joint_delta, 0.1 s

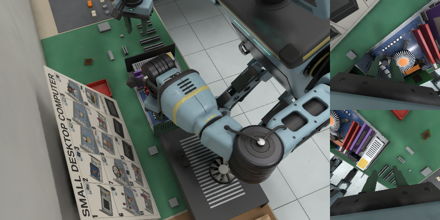R joints 149 63 -102 127 107 -93 18, 401 -278 956, -1 0 -100, 70 -71 -1, 43. L joints 125 12 -93 97 93 -87 -153, 461 -12 859, 0 0 -100, -85 -52 0, 28. Torso joints 335. Base. Camera 668 400 1641, -24 -45 -86, -87 50 -2

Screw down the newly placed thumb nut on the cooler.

R502500501500502499500500 L507500495499506505711501 T499
